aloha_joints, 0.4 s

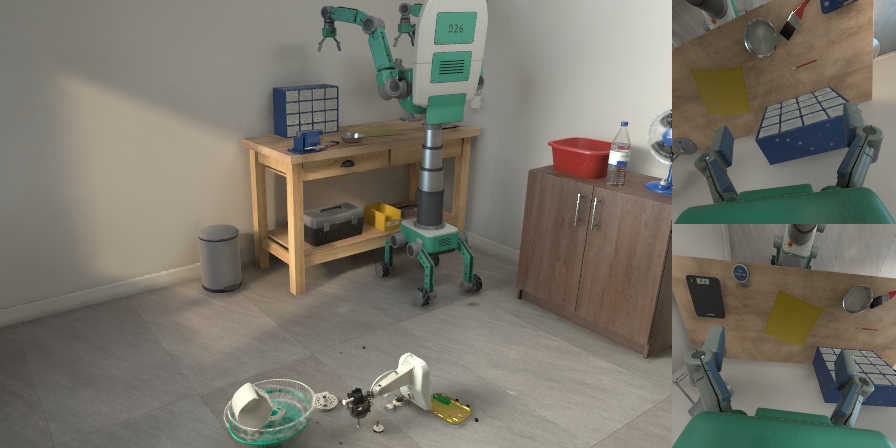R joints 160 3 52 70 -17 -98 47, 401 -32 1428, 0 -1 -100, 0 100 -1, 116. L joints 157 -1 -26 62 11 -98 -23, 498 432 1409, 0 -1 -100, 0 100 -1, 116. Torso joints 380. Base. Camera -2745 2029 1594, 84 -42 -33, -45 -89 0
[2.746, -0.019, -0.460, 1.081, 0.185, -1.705, -0.397, 1.00, 2.792, 0.045, 0.901, 1.225, -0.302, -1.716, 0.817, 1.00, 0.380, 0.000, 0.000, 0.000]

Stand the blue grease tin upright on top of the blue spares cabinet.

[2.741, -0.004, -0.464, 1.076, 0.181, -1.701, -0.407, 1.00, 2.784, 0.023, 0.904, 1.201, -0.298, -1.723, 0.822, 1.00, 0.380, 0.000, -0.002, 0.001]
